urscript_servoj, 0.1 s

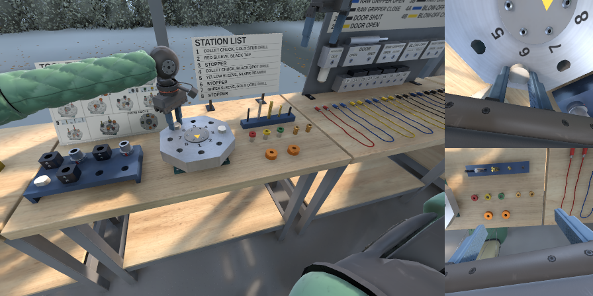R joints -3 116 18 105 -62 96 -159, 602 -584 340, 0 0 -100, 0 -100 0, 110. L joints 94 18 -88 100 94 -92 -63, 714 -116 91, 1 0 -100, -58 82 0, 31. Torso joints 491. Base. Camera 137 -40 458, 69 -31 -66, -41 -91 0
servoj([-0.0507, 2.0192, 0.3091, 1.8260, -1.0761, 1.6750, -2.7771]) # right
rq_move(0) # right
servoj([1.6459, 0.3165, -1.5390, 1.7366, 1.6357, -1.6104, -1.1048]) # left
rq_move(184) # left
set_torso([0.491])
set_base([0.000, 0.000, 0.0000])

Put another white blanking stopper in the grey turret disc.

servoj([1.6445, 0.3143, -1.5400, 1.7330, 1.6422, -1.6148, -1.1060]) # left
rq_move(161) # left
set_base([0.000, 0.000, -0.0001])
